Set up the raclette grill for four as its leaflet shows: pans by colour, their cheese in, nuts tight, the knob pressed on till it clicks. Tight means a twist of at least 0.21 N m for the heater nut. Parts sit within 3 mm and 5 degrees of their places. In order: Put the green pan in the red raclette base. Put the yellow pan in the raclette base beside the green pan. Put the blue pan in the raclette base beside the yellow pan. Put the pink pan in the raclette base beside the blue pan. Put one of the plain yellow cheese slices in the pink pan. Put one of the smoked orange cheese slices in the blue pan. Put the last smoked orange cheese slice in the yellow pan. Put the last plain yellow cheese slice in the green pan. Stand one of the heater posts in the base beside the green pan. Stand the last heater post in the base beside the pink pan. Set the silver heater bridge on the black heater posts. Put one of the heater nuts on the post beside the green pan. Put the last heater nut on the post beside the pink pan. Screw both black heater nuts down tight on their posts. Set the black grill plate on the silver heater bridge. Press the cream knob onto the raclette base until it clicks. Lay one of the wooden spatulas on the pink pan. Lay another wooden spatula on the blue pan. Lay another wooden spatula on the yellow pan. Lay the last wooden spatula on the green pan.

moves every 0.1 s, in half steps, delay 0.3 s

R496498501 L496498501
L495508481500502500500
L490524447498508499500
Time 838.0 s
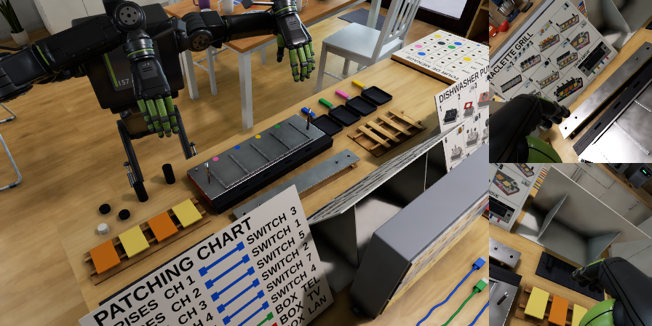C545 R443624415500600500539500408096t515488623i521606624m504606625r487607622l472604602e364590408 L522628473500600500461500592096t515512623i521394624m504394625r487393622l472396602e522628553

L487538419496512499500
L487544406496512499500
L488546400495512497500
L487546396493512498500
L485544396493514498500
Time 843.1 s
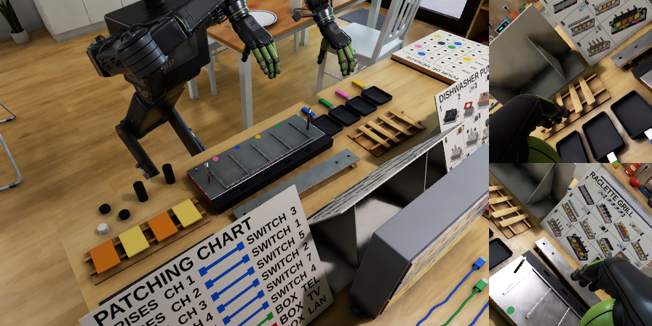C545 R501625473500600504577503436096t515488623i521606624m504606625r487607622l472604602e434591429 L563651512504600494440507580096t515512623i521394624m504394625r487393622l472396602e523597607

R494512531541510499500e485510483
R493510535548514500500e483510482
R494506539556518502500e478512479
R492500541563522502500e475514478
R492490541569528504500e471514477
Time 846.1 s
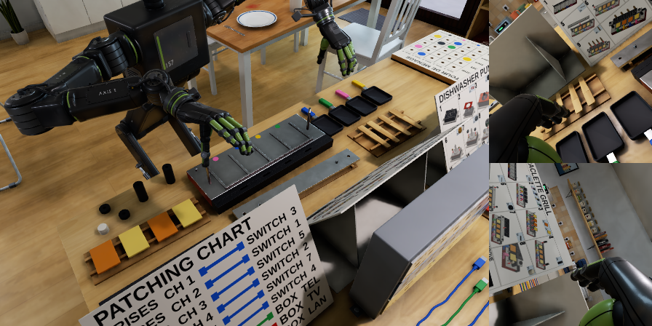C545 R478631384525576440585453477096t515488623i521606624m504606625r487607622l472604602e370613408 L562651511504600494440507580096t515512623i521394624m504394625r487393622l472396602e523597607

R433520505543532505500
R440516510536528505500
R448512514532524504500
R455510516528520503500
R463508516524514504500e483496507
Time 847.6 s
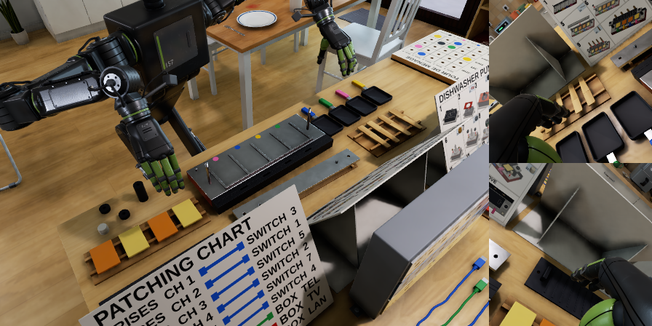C545 R445644388500600501557501418096t515488623i521606624m504606625r487607622l472604602e356613413 L562651511504600494440507580096t515512623i521394624m504394625r487393622l472396602e523597606

R499494502
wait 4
L501498504
L503496510500498500500
L506494515499496498500
L510494522499494498500e492498510
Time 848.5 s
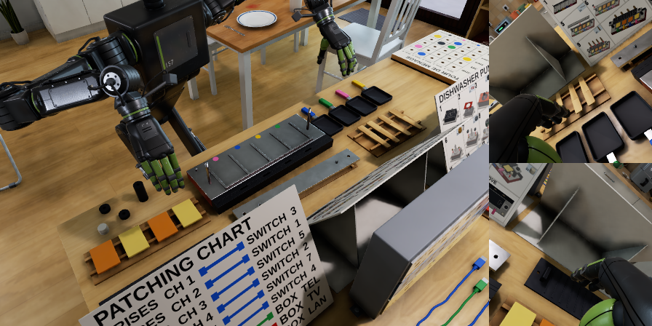C545 R445643388500600501557500418096t515488623i521606624m504606625r487607622l472604602e356613413 L562651511504600494440507580096t515512623i521394624m504394625r487393622l472396602e523597607

L514494529501494498500e489494513
L517492533501492498500e488498518
L519492539501490498500e487502522
L520494544499490498500e486506524
L521494548499488498500e482504527
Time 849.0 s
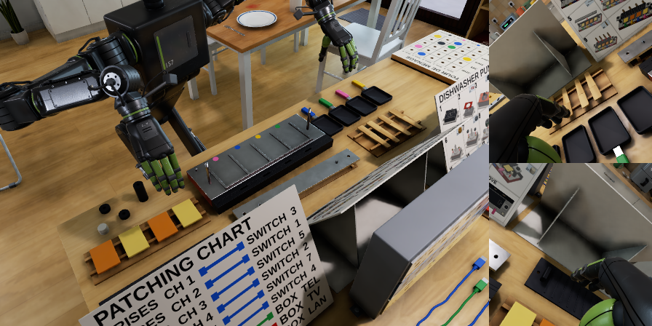C545 R445643388500600501557500418096t515488623i521606624m504606625r487607622l472604602e356613413 L565650516506600495437508577096t515512623i521394624m504394625r487393622l472396602e521597609

L520496553499486498500e481506528
L520498553499486498500e481510530
L518500553499488498500e482514527
L516504552498488501500e482518527
L511510551499488502500e482524527
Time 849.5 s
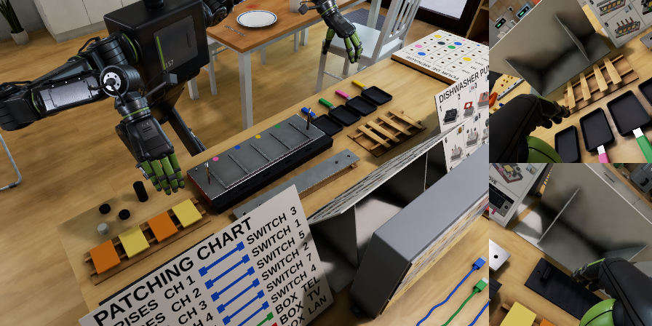C545 R445643388500600501557500418096t515488623i521606624m504606625r487607622l472604602e356613413 L571649528508600495429509570096t515512623i521394624m504394625r487393622l472396602e517599616

L508512545497488503500e482526527
L506516538497490503500e487530522
L502520532497492503500e489534520
L500524525495492505500e493538514
L495524514493494506500e495540512
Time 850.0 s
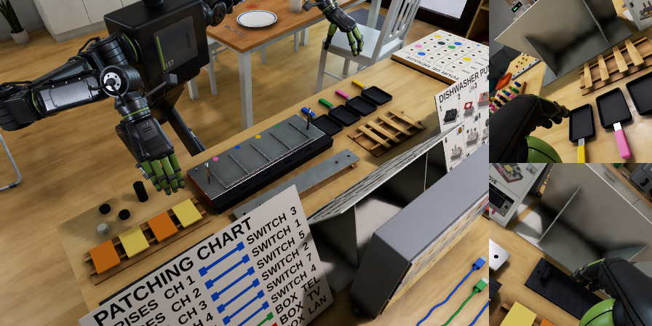C545 R445643388500600501557500418096t515488623i521606624m504606625r487607622l472604602e356613413 L575651541507600493421510561096t515512623i521394624m504394625r487393622l472396602e512605624

L493526504495498505500e500540506
L492526492495502505500e506538498
L489526482496502507500e509540494
L487526474495504505500e512542491
L485522467497508503500e517542485
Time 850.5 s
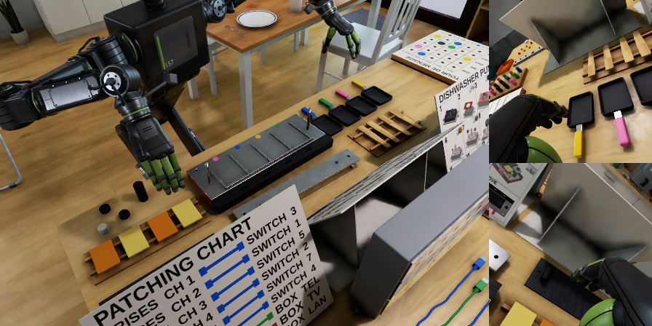C545 R445643388500600501557500418096t515488623i521606624m504606625r487607622l472604602e356613413 L575658546503599489418509556096t515512623i521394624m504394625r487393622l472396602e510615628

L485516460499510502500e520534480
L484510455499510502500e524522475
L483508453499510502500e522516475
L483506451500512500500e522518473
L483502451501514498500e523510471
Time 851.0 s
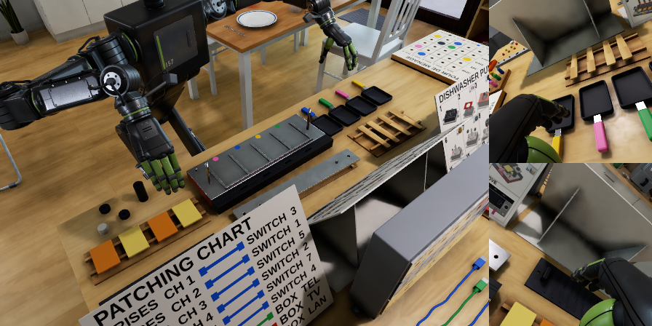C545 R445643388500600500557500418096t515488623i521606624m504606625r487607622l472604602e356612413 L572665538498599486421507560096t515512623i521394624m504394625r487393622l472396602e514626625

L481498453501512498500e523506469
L482494457503512497500e521502472
L483494459503512495500e520496474
L485490460503512495500e521492470
L487490466505510495500e518490475
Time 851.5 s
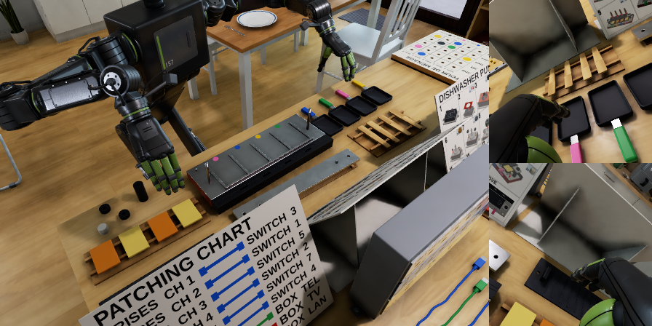C545 R445643388500600501557500418096t515488623i521606624m504606625r487607622l472604602e356613413 L568666525496599487428507569096t515512623i521394624m504394625r487393622l472396602e520629617

L488490470504510493500e516488475
L489490476505508495500e512492482
L490488480503508495500e511492480
L493492483503506495500e510492483
L494494487503504495500e507494488
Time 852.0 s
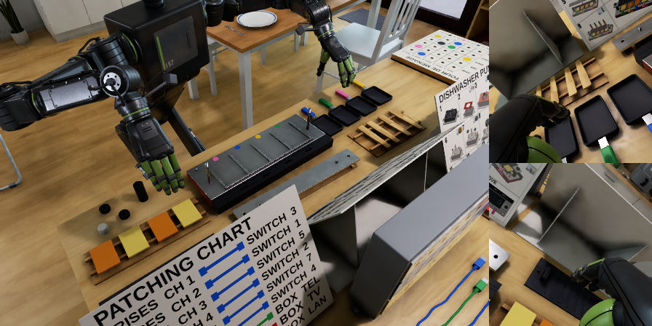C545 R445643388500600501557500418096t515488623i521606624m504606625r487607622l472604602e356613413 L564665515500600491436507576096t515512623i521394624m504394625r487393622l472396602e525627610

L495492491503502497500e507492488
L497494495501502498500
hold
hold
hold
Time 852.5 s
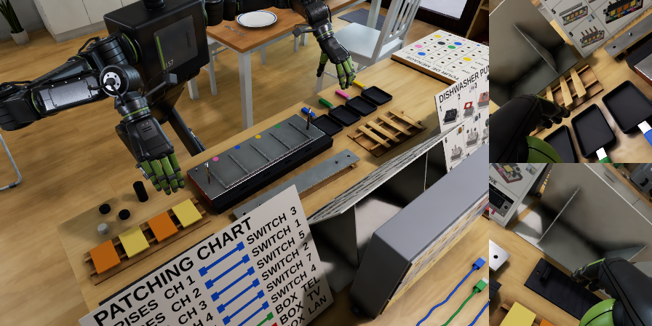C545 R445643388500600500557500418096t515488623i521606624m504606625r487607622l472604602e356613413 L563663510504600494440507580096t515512623i521394624m504394625r487393622l472396602e527625606

hold
hold
L499498502
L499498504
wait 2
R497538503 L499520502
R499580504 L497544503
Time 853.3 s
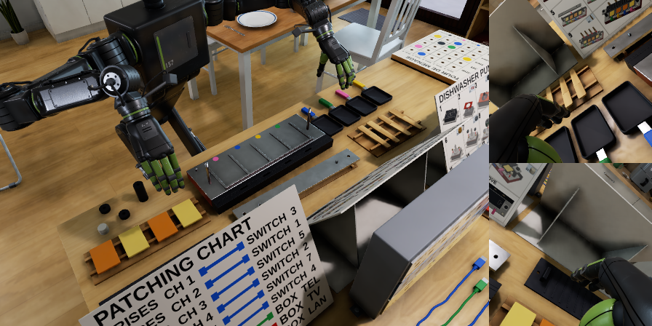C545 R445643388500600501557500418096t515488623i521606624m504606625r487607622l472604602e356613413 L563663510504600494440507580096t515512623i521394624m504394625r487393622l472396602e527625606

R499598502 L496556501
R498594501 L496550499
R498596501 L496530501
R499588502e502508501
R499554502e499504498
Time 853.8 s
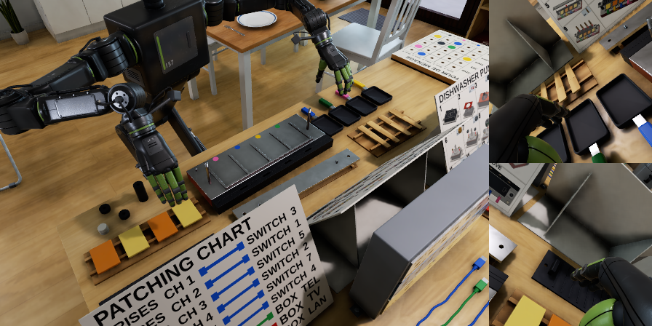C545 R445657389500600501557501418096t515488623i521606624m504606625r487607622l472604602e354616413 L563671510504600494440507580096t515512623i521394624m504394625r487393622l472396602e527627607

R499516502
hold
hold
hold
Lr500502500
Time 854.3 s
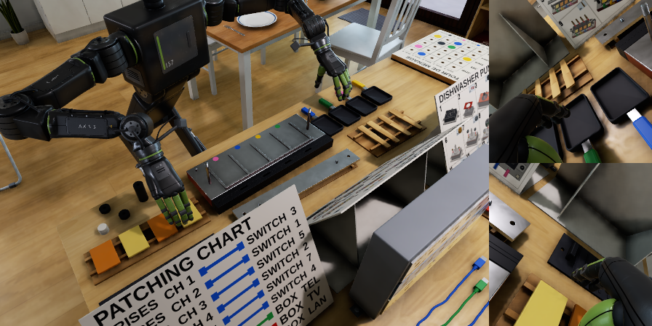C545 R445675389500600501557501418096t515488623i521606624m504606625r487607622l472604602e354619413 L562675510504600494440507580096t515512623i521394624m504394625r487393622l472396602e527628607

Li501500500m501500500r500520501l501508504
Li502500500m502500500r501552487l503537506
Li502500500r502562457l507561486
Lr502541447l506553460
Ll505526456
Lr501501488l501503474
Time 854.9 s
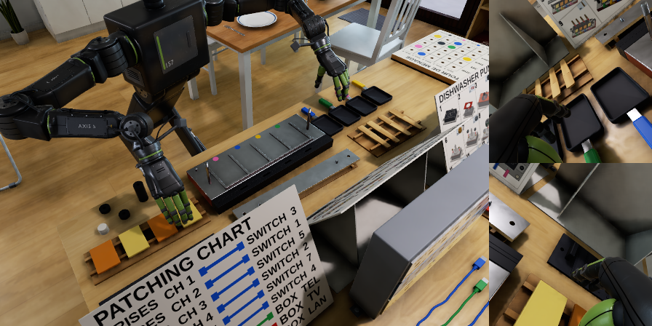C545 R445675389500600501557500418096t515488623i521606624m504606625r487607622l472604602e354619413 L562675510504600494440507580096t515512623i522395624m505394625r488433616l474421609e527628607

Lr500500498l500500492
Lr500500498l500500498
Ri499500500m500493500r500499500 Lr500500498l500500498
Ri497500500m500467494r500480501l501492504 Lr500500498
Ri495500500m501445473r501448487l503463506 Lr500500498l500500498
Ri495500500m502450457r502438457l507439486 Ll500500498
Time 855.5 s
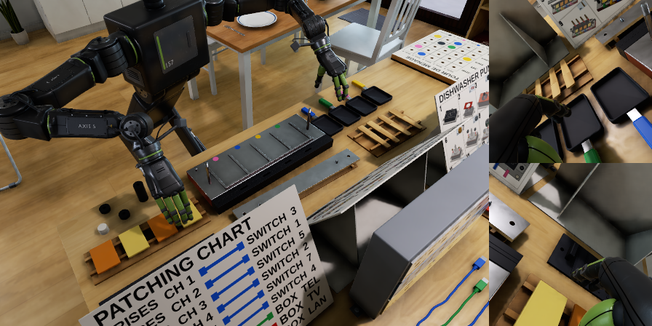C545 R445675389500600501557500418096t515488623i521606624m504606625r487607622l472604602e354619413 L562675510504600494440507580096t515512623i523394624m506394625r490460569l479462563e527628607

Rm502473461r502459447l506447460
Rl505474456
Rm500498493r501499488l500497474
Rm500499495r500500498l500500492
Rr500500498
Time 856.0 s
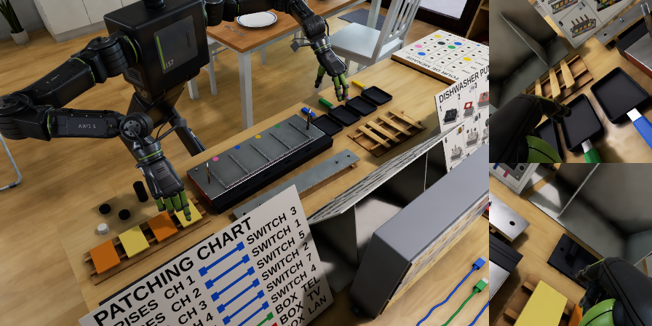C545 R445675389500600501557500418072t515488623i515605624m506545585r489541583l478543589e354619413 L562675510504600494440507580096t515512623i523394624m506394625r490460566l478461560e527628607

Rr500500498l501500498
Rr500500498
Rr500500498l500500498
Rl500500498
hold
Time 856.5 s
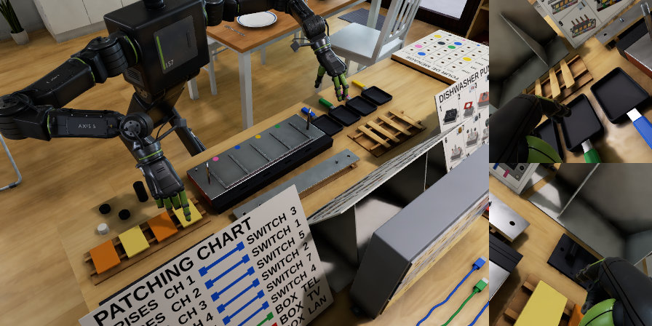C545 R445675389500600501557500418071t515488623i515605624m506543575r490540568l479539562e354619413 L562675510504600494440507580096t515512623i523394624m506394625r490460566l478461560e527628607

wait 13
R499526496500502500500t500502501i500495502 L501524502t500498501i501503501m500502500
R497550490t500505502 L501546504t500495501i500507501m500505500
R498552492500502500500 L501550502t500496501i500507501
R499536496i500494501m500500499l500500499 L500538500t500495501m500505500
R498518501t500504500i500496500 L498530501t500495501m500501500
R498504501t500512500i500489500 L497526503t500489502i500503501m500504501r500499498l501500498
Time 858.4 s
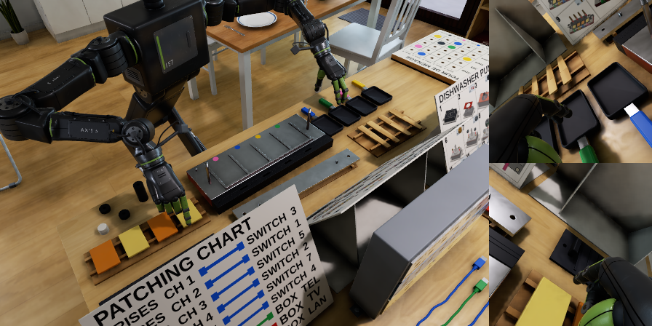C545 R445680387500600501556501417068t515490624i515602625m506543575r490540566l479539560e354620413 L563680511504600494440507580096t515510624i524398625m506396625r490460566l478461560e527629607

R499498502 L499514502t500497500i500502500m500502500r500499500l501500499
Rt500505501i500496501r500500499 Lt500493501i500504501m500505500r500500498l500500498
Rt500509501i500490501m500500497r500500497l500501498 Lt500504499i500498499m501500499r500500501l500500501
Rt500516501i501483500l501500497 Lt500498499i500503499m501505500
Rm500500497r500500497l501501497 L499502502t500492499i500509499m500511500
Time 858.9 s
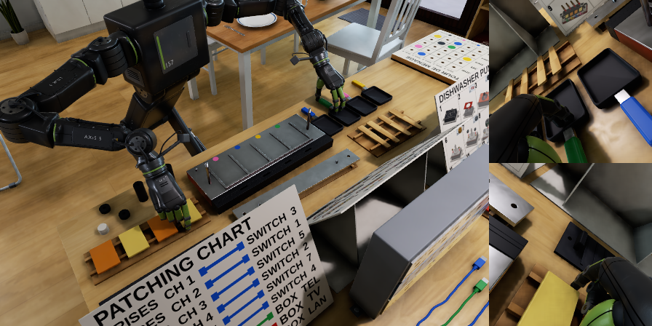C545 R444686387500600501556500417051t515501625i515591626m506543574r490540566l479539559e355622412 L563688511504600494440507580084t515501625i523404626m506402626r490459565l479461559e527632606

Rt500516500m500500497r500500497l501501498 Lt500490500i500510500
Rm500500497r500500497l501501498 Lt500494501i500502501m500502500
Rt501516500m500500497r500500497l500500498 L501500502t500488501i500504501m500503500r500500498l500500498
Rm500500497r500500497l500500498 Lt501481500i500507500m500507499r500500497l501500497
Lt500480500i500508500m500508499
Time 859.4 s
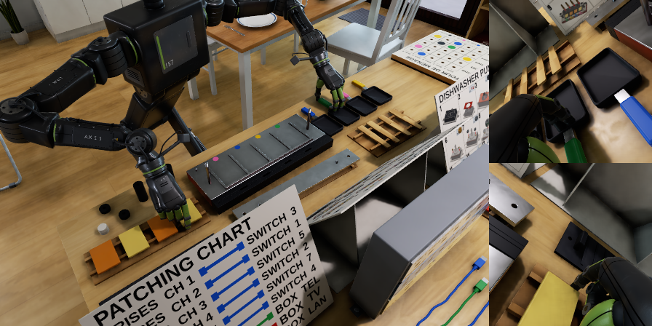C545 R445686387500600501556500417049t515502625i515590626m506543570r490540562l479540556e355622412 L563688511504600495440507580073t515500624i523411625m506411625r490459566l479461560e527632606

Rm500500497r500501498l500501498 Li499508500m500508499r500500497l501499497
Lt500480500i499509500m500508499r500500497
Ll500500498
Rm500501498r500501498l500501499 Lr500500497l500500498
L501498502
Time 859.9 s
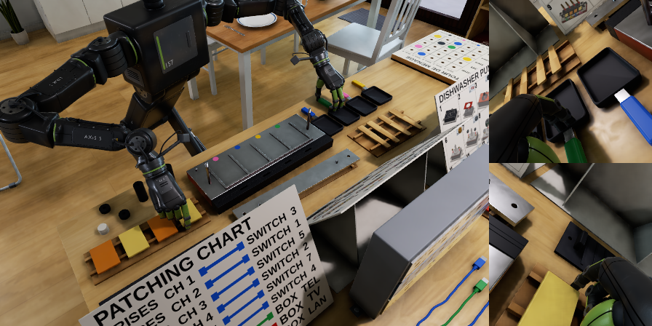C545 R444686387500600501556500417049t515502625i515590626m506543566r490540558l479541553e355622412 L563688511504600495440506580072t515498624i524412626m506411625r490460563l479461557e527632606

L499484502r500499497l500499498
Rm500501500r499502499 L494466500
L476444488
R496498501 L458430476498500501500t501481500r500499498l500499498e508480490
L445426465499500502500
L442424460499500502500
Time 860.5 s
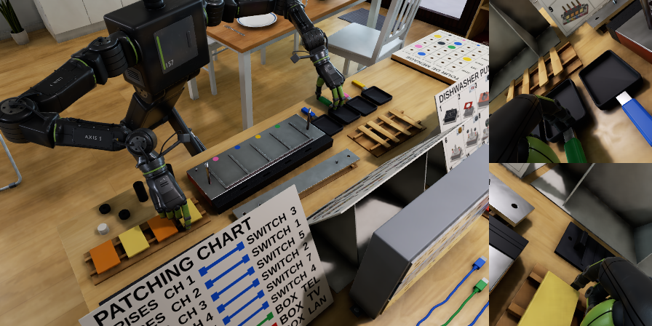C545 R445686387500600501556501417050t515502625i515590626m506545563r490542556l478542551e355622412 L562685511504600495440506580071t515498625i523412626m506411625r490459558l479460553e527631607

L437424457497500503500r499499499
L436424455
L437430459499502502500
L440438460499502502500
L432456454497500503500e518484443
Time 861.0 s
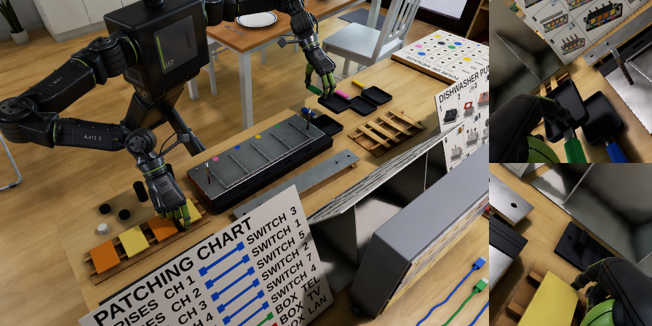C545 R444686387500600501556500417050t515502625i515590626m506545563r490543556l478542551e355622412 L549666501502600493440507580071t515498625i523412626m506411625r490458556l478459551e530627601

L422472446497500505500e518482427
L419492445
L424512446497502503500
L431540452497502503500
L444564461497500503500
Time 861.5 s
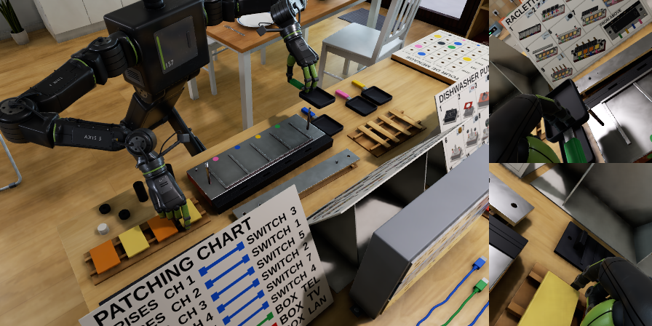C545 R444686387500600501556500417050t515502625i515590626m506545563r490543556l478542551e355622412 L531653488499600491440507580071t515498625i523412626m506411625r490458556l478459551e535622585

L463574477499500502500
L481570491
L492558500t502481500r500499500
L497540503
L499520504
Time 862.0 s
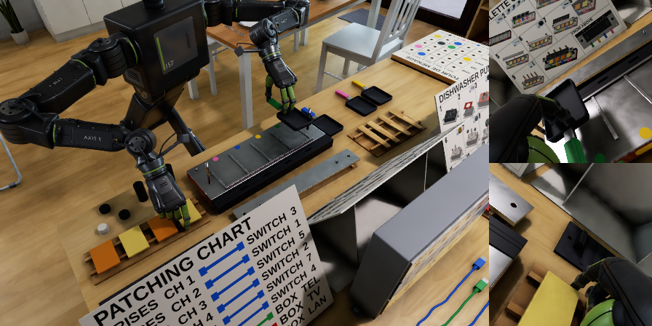C545 R444686387500600501556501417050t515502625i515590626m506545563r490543556l478542551e355622413 L514665476497599490440506580071t515498625i523412626m506411625r490458556l478459551e536629569

hold
hold
L499498502
L499500502
L498506501e499498498
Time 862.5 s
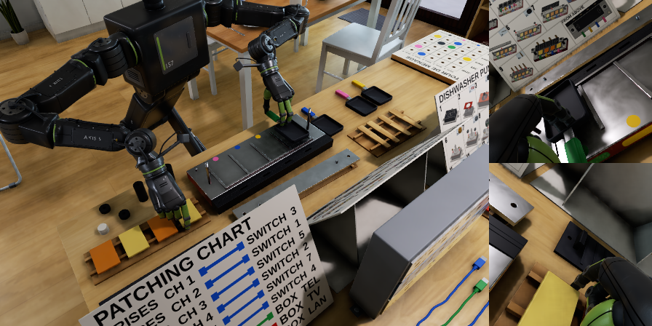C545 R444686387500600501556501417050t515502625i515590626m506545563r490543556l478542551e355622413 L513674476496599490441506580071t516498625i523412626m506412625r490457556l478459551e536634569

L498512501
L501514502500498500500
L502514506
L503508505503500495500
L502504506506500492500
L501504502508500490500
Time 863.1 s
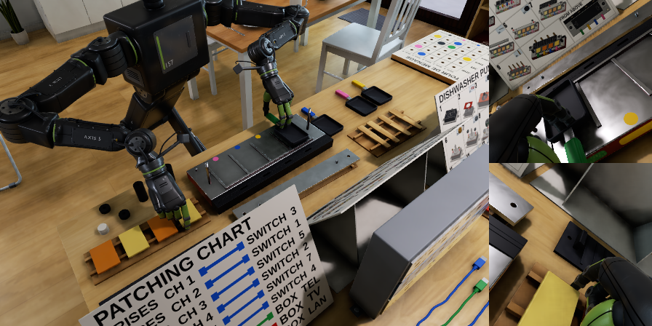C545 R444686387500600501556501417050t515502625i515590626m506545563r490543556l478542551e355621412 L513677475496599490440506580071t516498625i523412626m506412625r490457556l478459551e535635569

L501504502506500490500
L501500502
hold
hold
L501500504t500490500i500504500m500504500
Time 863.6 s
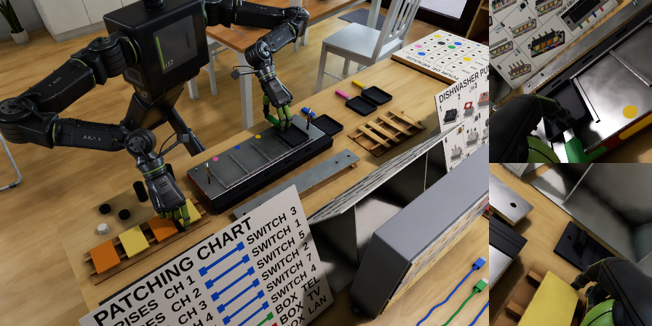C545 R444686387500600501556501417050t515502625i515590626m506545563r490543556l478542551e355621412 L513679476503600495441506580071t516498625i524412626m507412625r490457556l478459551e535635566

Lt499500500i500500501m500501500
Lt500502500i500498500m500498500
Lt500504500i500496500m500496500
L499500502t500507500i500491499m500490500r500501502l500501501
Lm499489500r500504503l501502505
Lt499502500m499491500r500501505l500501504
Lm499495500r500501503l500501503
L499496502r500499505l501501504
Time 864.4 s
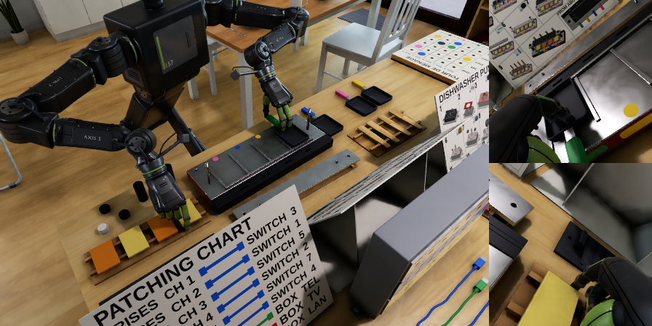C545 R444686387500600501556501417050t515502625i515590626m506545563r490543556l478542551e355621412 L514679476504600495440506580081t516503624i524406626m507407625r490457556l478459551e535635566

L499494502t500499500m500499500l501501504
L501480502m500502500r500499503
L503456503m500503500r500500502
L519450518m500503500l500500501
L546466540m500502500
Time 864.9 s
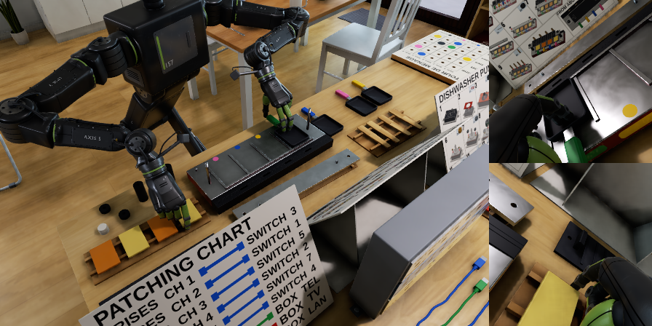C545 R444686387500600501556501417050t515502625i515590626m506545563r490543556l478542551e355621412 L513679476503600495440506580090t515505625i524402625m506398625r490459563l479461558e535635565

L572484560r500501501e499480589
L585498571e492482603
L591502571500502500500
L588504568
L590504567
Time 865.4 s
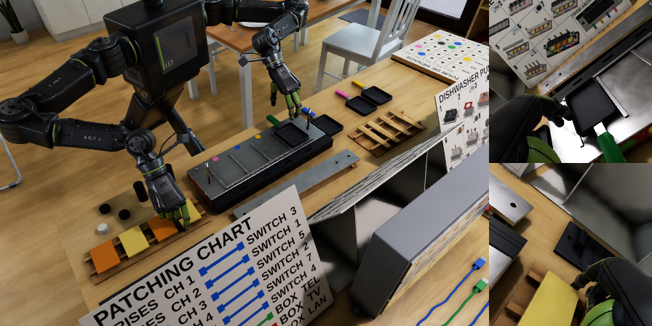C545 R444686387500600501556501417050t515502625i515590626m506545563r490543556l478542551e355622412 L522671483504600495441506580088t515504625i524402625m506401625r490459565l478461560e536630576

Rt502516500 L595504570
L593506570
L589508571
L589506570499502498500e477490545
L589504570e481488536
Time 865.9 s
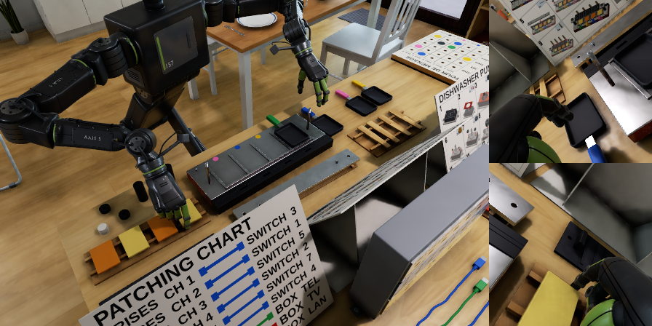C545 R444686387500600501556500417050t516502625i515590626m506545563r490543556l478542551e355622413 L547672501503600495441506581088t515504625i524402625m506401625r490460566l478461560e530628600

L588504568
L588504568
L588502568498502499500
Rt499516500 L586504568
L582506565
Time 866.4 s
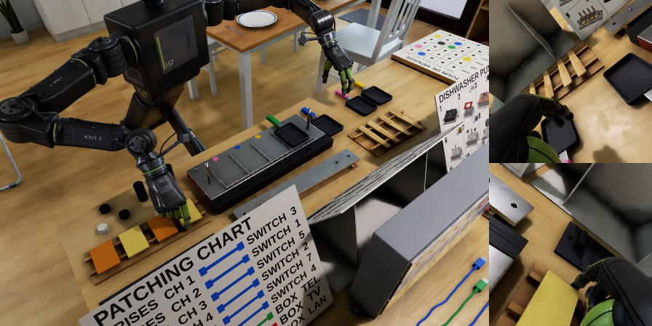C545 R444686387500600501556500417050t517502625i515590626m506545563r490543556l478542551e355622412 L572674520504600495442506581088t515504625i524402625m506401625r490460566l478461560e524626611

L573506557
L553506542
L524500521
R498498501
hold
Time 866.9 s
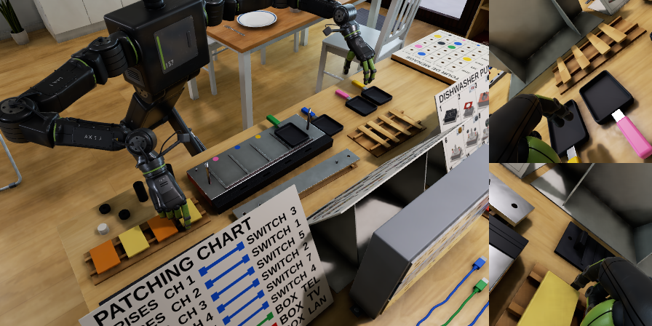C545 R445686387500600500556500417050t516502625i515590626m506545563r490543556l478542551e355622412 L595676537503600494443507582088t515504625i524402625m506401625r490460566l478461560e525627611

hold
hold
L502528501500502500500
L504554501500504500500
L502556501
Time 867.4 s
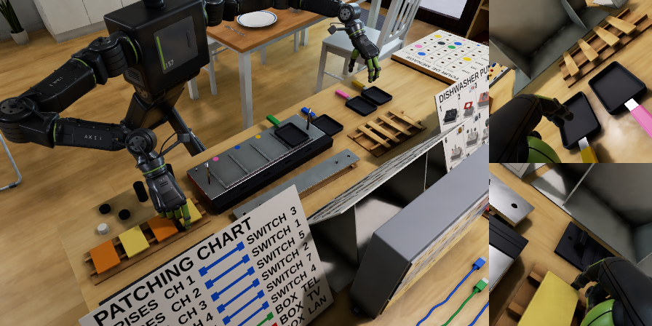C545 R445686387500600500556500417050t515502625i515590626m506545563r490543556l478542551e355622412 L598676540504600494443507582088t515504625i524402625m506401625r490460566l478461560e525627610

L501540502e504506493
L498520501
hold
hold
Lt500494500i500507500m500506500
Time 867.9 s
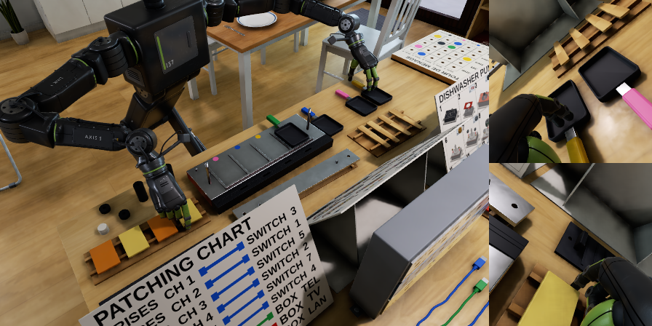C545 R445686387500600500556500417050t515502625i515590626m506545563r490543556l478542551e355622412 L599687540503600494444507583088t515504625i524402625m506401625r490460566l478461560e526630609

Lt500488500i500513500m500512500
L500498500t500488500m500512500
L500498500t500495500i500499500m500505500
Lt500496500i500502500m500501500
Lt500489501i499506500m500503500r500500498l501499499
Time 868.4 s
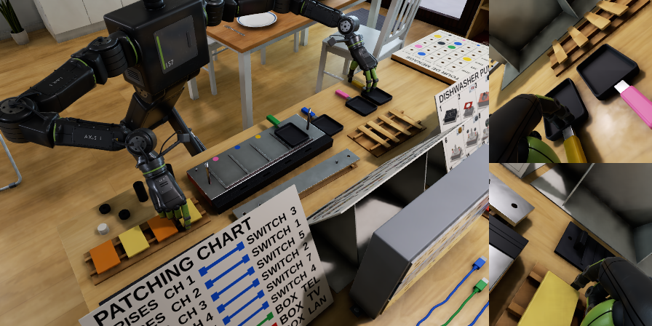C545 R444686387500600501556500417050t515502625i515590626m506545563r490543556l478542551e355622412 L599688540504600494444507583079t515501624i524408625m506407625r490460566l478461560e526630608

Lt500482500i499510500m500507499r500500497l501500497
Lt501479500i499509500m500509499r500500497l501500497
L498498501t501479500i500510500m500509499r500500497l501500497
Lm500509499r500500497l501500497
Lr500500497
Li499510500r500500497l500500498
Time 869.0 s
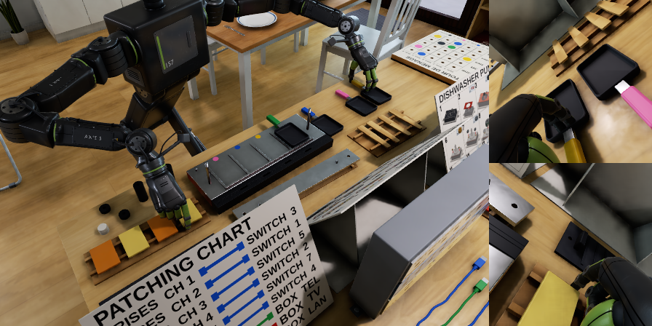C545 R445686387500600501556500417050t515502625i515590626m506545563r490543556l478542551e355622412 L599688540504600494444507583072t515498624i524412625m506411625r490460563l479461557e526630608

hold
L498496501r500499498l500499498
L498482501
L495468497
L477456483r500499498l500499499
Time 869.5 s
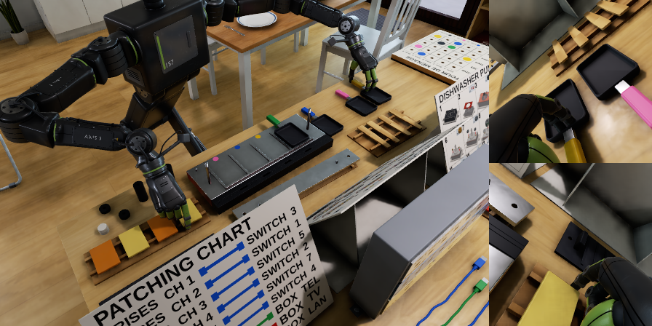C545 R445686387500600501556500417050t515502625i515590626m506545563r490543556l478542551e355622412 L599688540503600494444507583071t515498624i524412625m506412625r490460559l479461554e526630608

L452452467
L434454455498500501500
L426460449499498502500r499498499l500499499
L426464449499498502500
L426462447
